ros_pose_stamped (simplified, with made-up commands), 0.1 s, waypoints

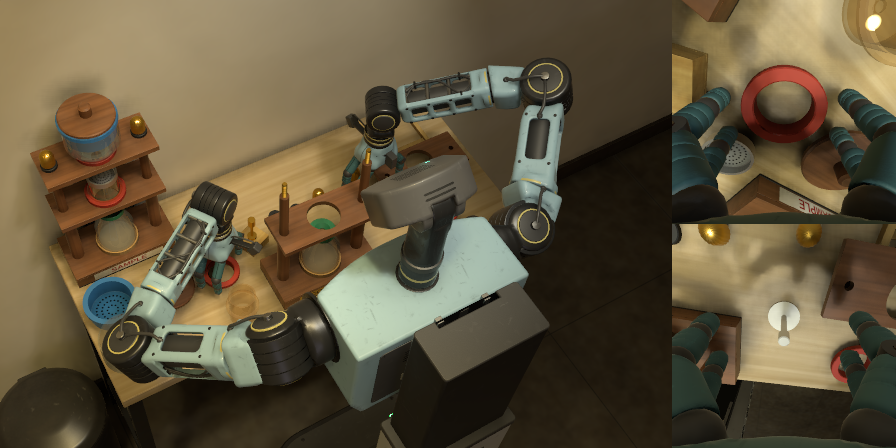R 428 -175 106, 0 0 -100, 17 -99 0, 102, tips 18 -59 131, 19 59 131, -19 59 131, -19 -59 131. L 425 182 34, -1 0 -100, -64 77 1, 84, tips 18 50 131, 19 -50 131, -19 -50 131, -19 50 131. Camera -500 546 1671, 46 -32 -83, -50 -87 6
right_pose: {position: {x: 0.4277, y: -0.1750, z: 0.1064}, orientation: {x: -0.997, y: -0.083, z: 0.001, w: 0.001}}
right_gripper: {position: 0.1018}
right_thumb: {thumb_x: 0.0183, thumb_y: -0.0588, thumb_z: 0.1313}
right_index: {index_x: 0.0186, index_y: 0.0592, index_z: 0.1312}
right_middle: {middle_x: -0.0186, middle_y: 0.0592, middle_z: 0.1312}
right_ring: {ring_x: -0.0186, ring_y: -0.0593, ring_z: 0.1313}
left_pose: {position: {x: 0.4246, y: 0.1823, z: 0.0340}, orientation: {x: 0.341, y: -0.940, z: -0.002, w: 0.003}}
left_gripper: {position: 0.0840}
left_thumb: {thumb_x: 0.0183, thumb_y: 0.0503, thumb_z: 0.1311}
left_index: {index_x: 0.0186, index_y: -0.0499, index_z: 0.1310}
left_middle: {middle_x: -0.0186, middle_y: -0.0499, middle_z: 0.1313}
left_ring: {ring_x: -0.0186, ring_y: 0.0496, ring_z: 0.1312}

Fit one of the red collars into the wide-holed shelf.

right_pose: {position: {x: 0.4279, y: -0.1748, z: 0.1064}, orientation: {x: -0.996, y: -0.089, z: 0.001, w: -0.001}}
right_gripper: {position: 0.1028}
right_index: {index_x: 0.0186, index_y: 0.0595, index_z: 0.1312}
right_middle: {middle_x: -0.0186, middle_y: 0.0595, middle_z: 0.1312}
right_ring: {ring_x: -0.0186, ring_y: -0.0592, ring_z: 0.1314}
left_pose: {position: {x: 0.4246, y: 0.1829, z: 0.0210}, orientation: {x: 0.341, y: -0.940, z: -0.003, w: 0.006}}
left_gripper: {position: 0.0844}
left_thumb: {thumb_x: 0.0183, thumb_y: 0.0505, thumb_z: 0.1311}
left_index: {index_x: 0.0186, index_y: -0.0505, index_z: 0.1309}
left_middle: {middle_x: -0.0186, middle_y: -0.0501, middle_z: 0.1313}
left_ring: {ring_x: -0.0186, ring_y: 0.0496, ring_z: 0.1310}
